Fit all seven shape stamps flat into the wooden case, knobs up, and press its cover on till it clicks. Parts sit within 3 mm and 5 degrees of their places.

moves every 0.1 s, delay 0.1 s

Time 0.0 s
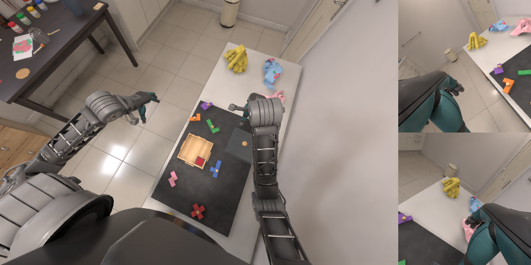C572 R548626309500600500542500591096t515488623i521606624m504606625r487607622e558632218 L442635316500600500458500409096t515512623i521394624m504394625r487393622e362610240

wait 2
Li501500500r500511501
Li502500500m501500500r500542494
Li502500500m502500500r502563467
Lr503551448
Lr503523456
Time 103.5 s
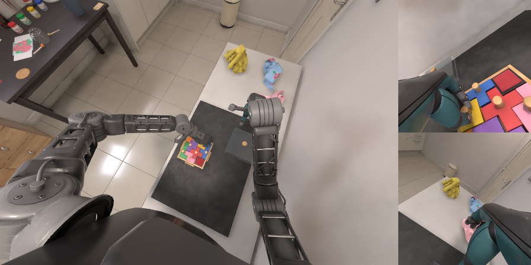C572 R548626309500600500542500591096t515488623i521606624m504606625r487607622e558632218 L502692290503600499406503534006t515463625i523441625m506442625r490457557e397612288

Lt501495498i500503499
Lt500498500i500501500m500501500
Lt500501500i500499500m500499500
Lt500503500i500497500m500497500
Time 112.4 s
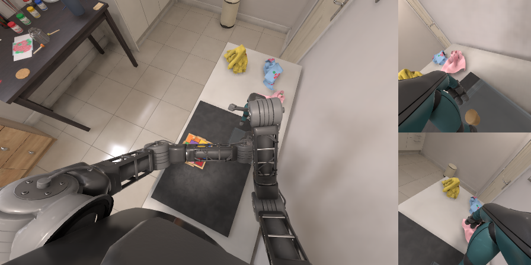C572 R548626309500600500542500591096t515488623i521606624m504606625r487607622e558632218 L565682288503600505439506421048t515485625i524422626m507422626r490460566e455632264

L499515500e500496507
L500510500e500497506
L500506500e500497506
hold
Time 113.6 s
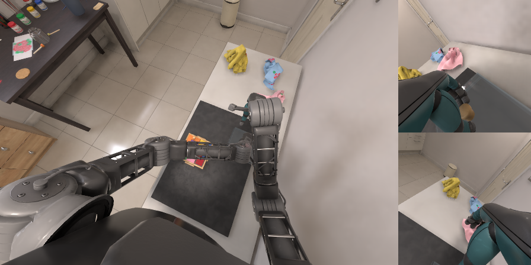C572 R548626309500600500542500591096t515488623i521606624m504606625r487607622e558632218 L564688288503600504439506421034t515477625i524429626m507428626r490460566e456629269

Lt500495500i500506500m500506500
Lt500494500i500506500m500506500
Lt500494500i500506500m500506500
Lt500498499i500502499m500502499
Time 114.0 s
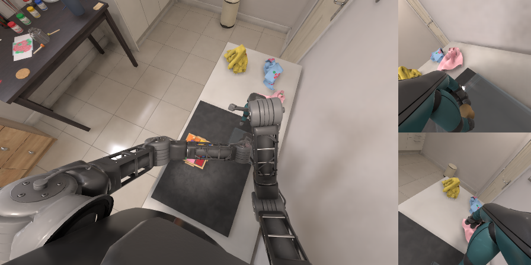C572 R548626309500600500542500591096t515488623i521606624m504606625r487607622e558632218 L564688288503600504439506421021t515471625i524435626m507435626r490460566e456629269

Lt500494498i499504499m499503498
Lt501488496i499506498m499505497r500500497
Lt501484495i499507498m499507497
Li499507498r500500497
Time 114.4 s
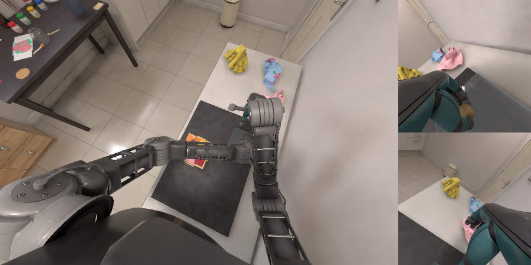C572 R548626309500600500542500591096t515488623i521606624m504606625r487607622e558632218 L564688288503600504439505421018t515470624i524437626m506436625r490460564e456629269

Li499507498m500507498r500500497
hold
Lt501488497r500500497
Lr500499497
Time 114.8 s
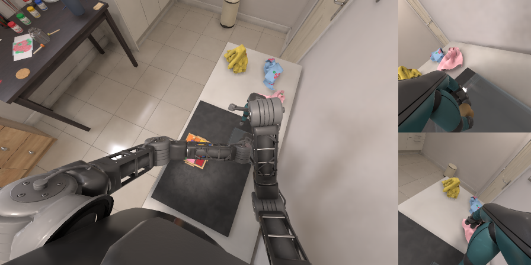C572 R548626309500600500542500591096t515488623i521606624m504606625r487607622e558632218 L564688288503600504439505421016t515468624i524437625m506436625r490460561e456629269

hold
hold
L500498500i499507498m500507497r500499498
L500497500
L500494500
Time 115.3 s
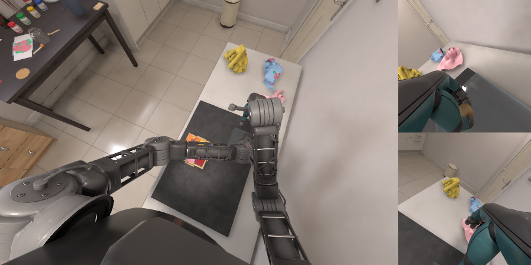C572 R548626309500600500542500591096t515488623i521606624m504606625r487607622e558632218 L564688288503600504439506421017t515469624i524437625m506436625r490458558e456629269

L499492500
L498489500
L495487500
L493485499
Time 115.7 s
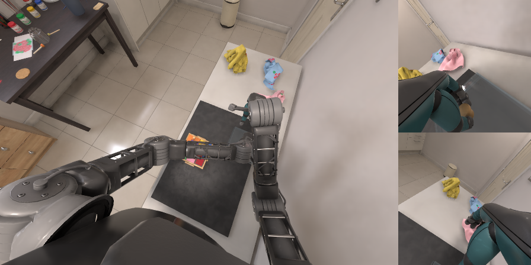C572 R548626309500600500542500591096t515488623i521606624m504606625r487607622e558632218 L564685288503600504439506421017t515469624i524438625m506437625r490458556e455629269

L490484498
L486483497
L483483497
L478484496e479501507
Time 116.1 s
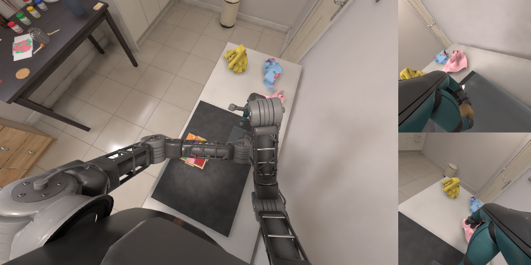C572 R548626309500600500542500591096t515488623i521606624m504606625r487607622e558632218 L560678287504600505439506421017t515469624i524438625m506437625r490458556e451630271

L474486496e475502507
L470489496500499500500e472502506
L469492496
L469494497
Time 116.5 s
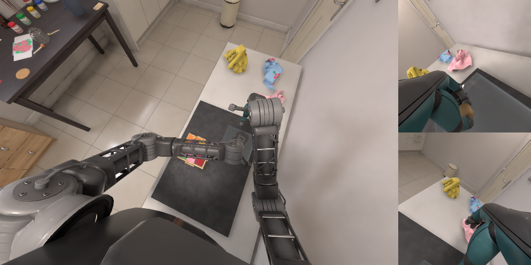C572 R548626309500600500542500591096t515488623i521606624m504606625r487607622e558632218 L550673286504600505439506421017t515469624i524438625m506437625r490458556e441631273

L468495498
L467495498
L467496497
L467497496
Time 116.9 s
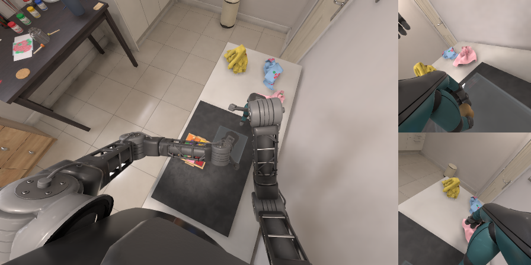C572 R548626309500600500542500591096t515488623i521606624m504606625r487607622e558632218 L537671285504600505439506421017t515469624i524438625m506437625r490458556e428632274

L467498496e468496502
L466499496e467494502
L466500497e466493501
L466499497
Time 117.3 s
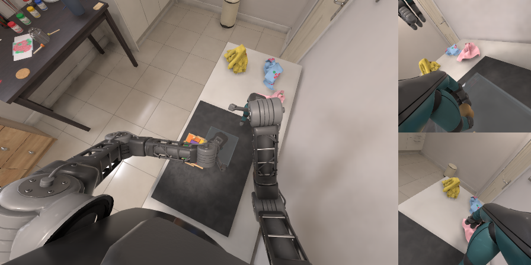C572 R548626309500600500542500591096t515488623i521606624m504606625r487607622e558632218 L523670283504600505439506421017t515469624i524438625m506437625r490458556e415630275

L467498497
L468498497
L468499498
L469500498
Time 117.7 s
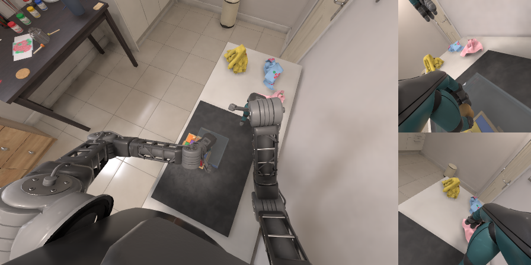C572 R548626309500600500542500591096t515488623i521606624m504606625r487607622e558632218 L509669282504600505439506421017t515469624i524438625m506437625r490458556e401626274

L469500499
L472501498
L475503497e476484498
L482509497e484489498
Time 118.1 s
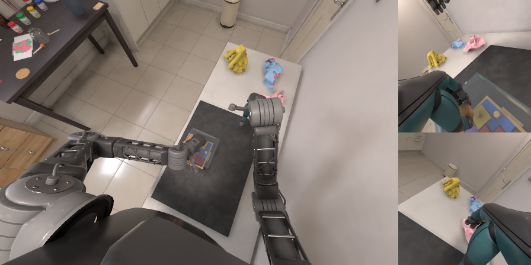C572 R548626309500600500542500591096t515488623i521606624m504606625r487607622e558632218 L497669282504600505439506421017t515469624i524438625m506437625r490458556e389621272

L490514498t502487496i498508497r500499499e491495497
L496516499
L499514500
L499512501
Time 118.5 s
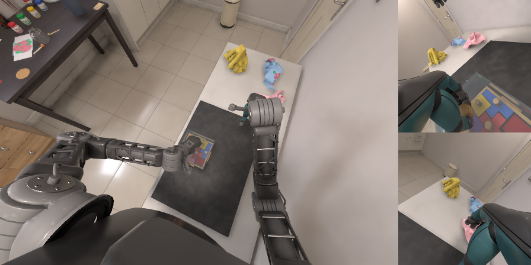C572 R548626309500600500542500591096t515488623i521606624m504606625r487607622e558632218 L492674280504600504439506421016t515469624i523438625m506437625r490457556e384618271

L500509501
L500506500
L501504500
hold
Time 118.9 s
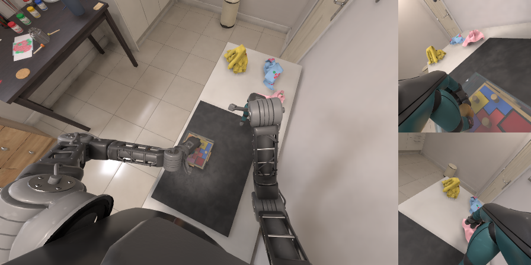C572 R548626309500600500542500591096t515488623i521606624m504606625r487607622e558632218 L492678281504600505439506421016t515469624i523438625m506437625r490457555e384619270

L500500500
hold
hold
L501501500
L501503500500500501500
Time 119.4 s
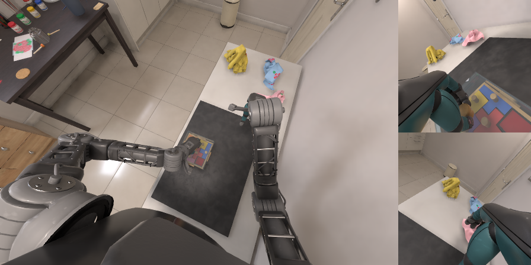C572 R548626309500600500542500591096t515488623i521606624m504606625r487607622e558632218 L492679281504600504439506421016t515469624i523438625m506437625r490457555e384619270

L501504500
L501505500500501501500
L501505500500501501500
L501505500500501501500t500487496i499507498m500506498
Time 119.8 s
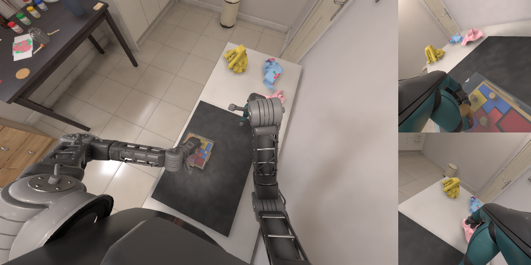C572 R548626309500600500542500591096t515488623i521606624m504606625r487607622e558632218 L492681281502600504439505421016t515469624i523438625m506437625r490457555e385620270

L501504500500501501500
L500503500500501501500
L500502500
hold
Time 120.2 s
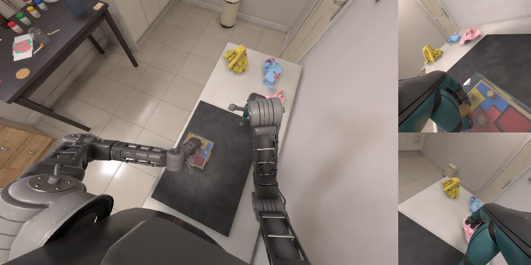C572 R548626309500600500542500591096t515488623i521606624m504606625r487607622e558632218 L492682281501600504438504422016t514468624i523438625m507437625r490457555e386620270

hold
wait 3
L500499500500499501500
hold
L500499500500499500500
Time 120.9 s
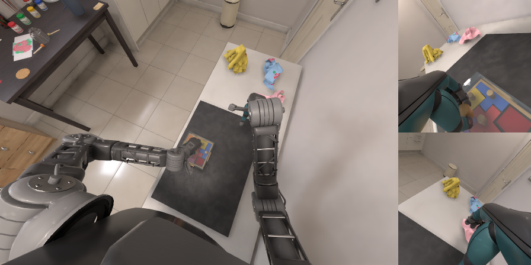C572 R548626309500600500542500591096t515488623i521606624m504606625r487607622e558632218 L492683281500600504438504422016t514468624i524438625m507437625r490457555e386621270

hold
hold
L500500500500499500500
hold
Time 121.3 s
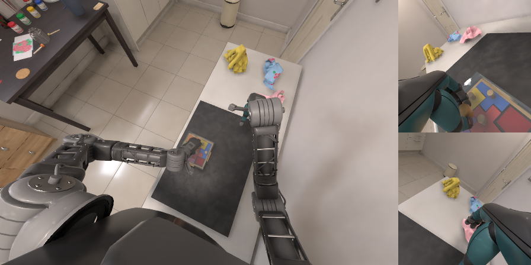C572 R548626309500600500542500591096t515488623i521606624m504606625r487607622e558632218 L492683281500600504439504421016t514468624i524438625m507437625r490457555e386621270

hold
L500500500
hold
hold
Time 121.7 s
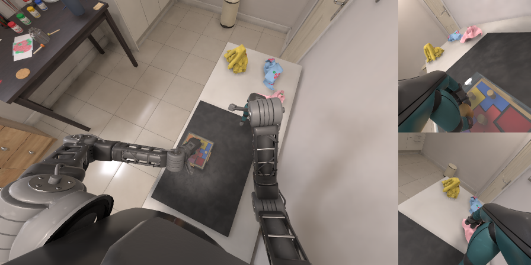C572 R548626309500600500542500591096t515488623i521606624m504606625r487607622e558632218 L492683281500600504439504421016t514468624i524438625m507437625r490457555e386621269

hold
Lt502488497
L501500501500499500500
hold
L500501500
L499502500
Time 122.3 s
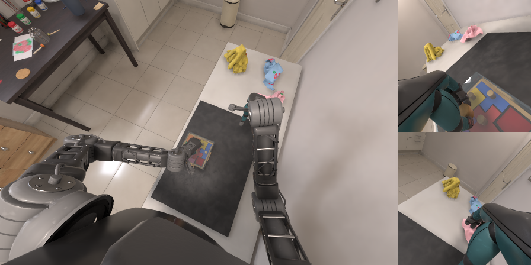C572 R548626309500600500542500591096t515488623i521606624m504606625r487607622e558632218 L492683281500600504440504420016t515469624i524438625m507437625r490457555e387621269

hold
L500501501
L500501501
L500501500
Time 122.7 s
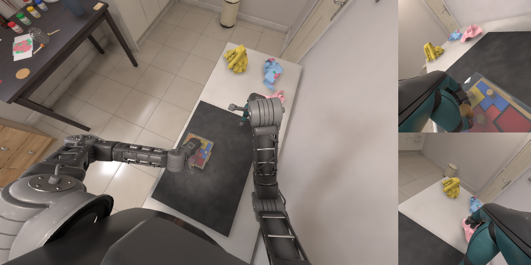C572 R548626309500600500542500591096t515488623i521606624m504606625r487607622e558632218 L492684281500600504440504420016t515469624i524438625m507437625r490457555e387622269

L500501500
L500501500
L500501500
L500501500
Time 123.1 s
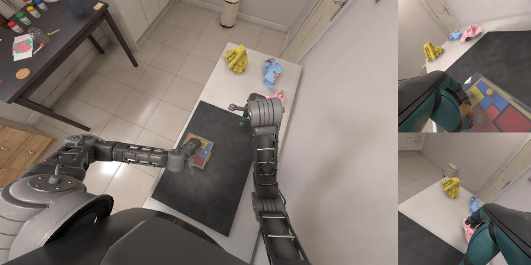C572 R548626309500600500542500591096t515488623i521606624m504606625r487607622e558632218 L492684281500600504440504420016t515469624i524438625m507437625r490457555e387622269

L500502500
L500502500
L500502499
L500503499
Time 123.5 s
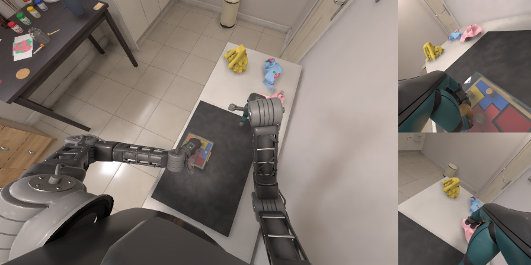C572 R548626309500600500542500591096t515488623i521606624m504606625r487607622e558632218 L492685281500600504440504420016t515469624i523439625m507437625r490457555e387622269

hold
L500499500
hold
L500500500
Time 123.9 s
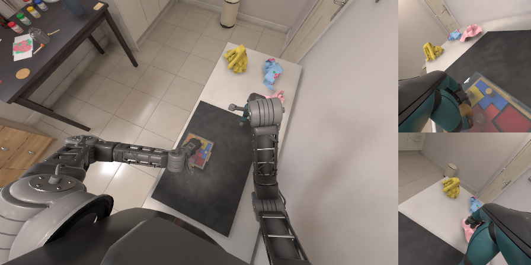C572 R548626309500600500542500591096t515488623i521606624m504606625r487607622e558632218 L492685281500600504440504420015t515469624i523439625m507437625r490457555e387622269

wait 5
L500502500
hold
L499503500
L499504500
L499505500
L499506500
L499507500
L499508500
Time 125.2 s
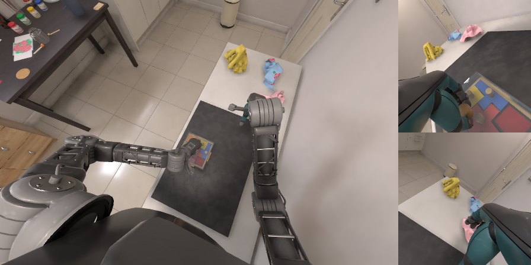C572 R548626309500600500542500591096t515488623i521606624m504606625r487607622e558632218 L492685281501600504440504420015t515468624i523439625m506438625r490457555e387622268

L499509500
L499510500t502487496i499505499
L499510500
L499511500
L500499500
hold
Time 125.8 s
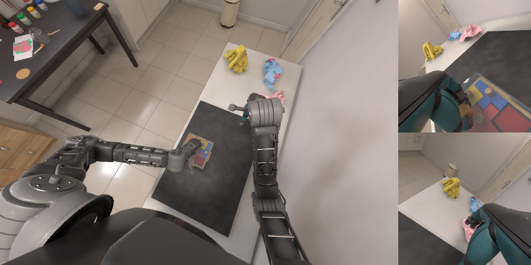C572 R548626309500600500542500591096t515488623i521606624m504606625r487607622e559632218 L492686281501600504440503420015t514469624i523439625m506438625r490457555e387622268

hold
hold
hold
hold
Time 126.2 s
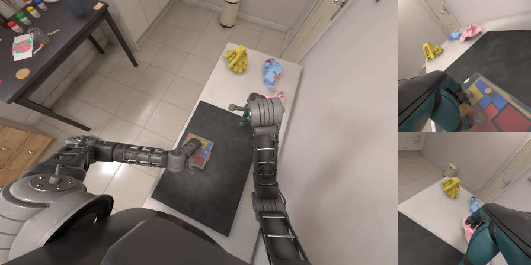C572 R548626309500600500542500591096t515488623i521606624m504606625r487607622e558632218 L492685281500600504440504420015t515468624i523439625m507437625r490457555e387622268

hold
hold
L500499500
L500498500
hold
L500497501
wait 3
